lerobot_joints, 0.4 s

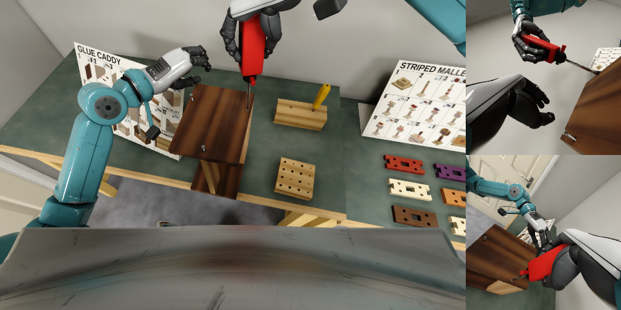R joints 83 31 -62 108 82 -76 10, 431 -28 1230, 1 2 -100, 43 90 3, 31, tips -9 24 119, 18 65 123, 6 75 126. L joints 15 19 -15 120 54 -43 -38, 492 78 1145, 63 -42 -65, -32 62 -72, 21, tips 15 -29 124, 21 -64 126, 4 -65 125. Torso joints 441. Base. Head 0 62. Camera 93 1 1479, 47 0 -88, 0 -100 0
{"right_j1.pos": 82.7, "right_j2.pos": 30.6, "right_j3.pos": -62.3, "right_j4.pos": 108.3, "right_j5.pos": 81.9, "right_j6.pos": -76.2, "right_j7.pos": 9.9, "right_grip.pos": 33, "right_thumb_x.pos": -9.3, "right_thumb_y.pos": 23.7, "right_thumb_z.pos": 119.5, "right_index_x.pos": 18.4, "right_index_y.pos": 65.2, "right_index_z.pos": 123.5, "right_middle_x.pos": 5.9, "right_middle_y.pos": 74.8, "right_middle_z.pos": 125.5, "left_j1.pos": 14.5, "left_j2.pos": 19.4, "left_j3.pos": -15.0, "left_j4.pos": 119.5, "left_j5.pos": 54.1, "left_j6.pos": -42.6, "left_j7.pos": -37.8, "left_grip.pos": 22, "left_thumb_x.pos": 15.2, "left_thumb_y.pos": -29.0, "left_thumb_z.pos": 124.3, "left_index_x.pos": 21.0, "left_index_y.pos": -64.5, "left_index_z.pos": 125.5, "left_middle_x.pos": 4.4, "left_middle_y.pos": -65.0, "left_middle_z.pos": 125.2, "t1.pos": 441.4, "forward.pos": 0.0, "left.pos": 0.0, "turn_left.pos": 0.0, "pan.pos": 0.0, "tilt.pos": 62.1}

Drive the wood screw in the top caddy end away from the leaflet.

{"right_j1.pos": 81.8, "right_j2.pos": 30.9, "right_j3.pos": -63.6, "right_j4.pos": 108.4, "right_j5.pos": 80.6, "right_j6.pos": -76.5, "right_j7.pos": 10.9, "right_grip.pos": 17, "right_thumb_x.pos": 18.2, "right_thumb_y.pos": 68.3, "right_thumb_z.pos": 102.3, "right_index_x.pos": 19.8, "right_index_y.pos": 40.4, "right_index_z.pos": 113.4, "right_middle_x.pos": 4.7, "right_middle_y.pos": 54.1, "right_middle_z.pos": 118.2, "left_j1.pos": 14.8, "left_j2.pos": 19.2, "left_j3.pos": -15.1, "left_j4.pos": 119.2, "left_j5.pos": 54.0, "left_j6.pos": -42.7, "left_j7.pos": -37.7, "left_grip.pos": 22, "left_thumb_x.pos": 14.8, "left_thumb_y.pos": -28.3, "left_thumb_z.pos": 124.7, "left_index_x.pos": 21.0, "left_index_y.pos": -64.4, "left_index_z.pos": 125.6, "left_middle_x.pos": 4.5, "left_middle_y.pos": -64.8, "left_middle_z.pos": 125.2, "t1.pos": 440.7, "forward.pos": 0.0, "left.pos": 0.1, "turn_left.pos": 0.0, "pan.pos": 0.1, "tilt.pos": 62.0}
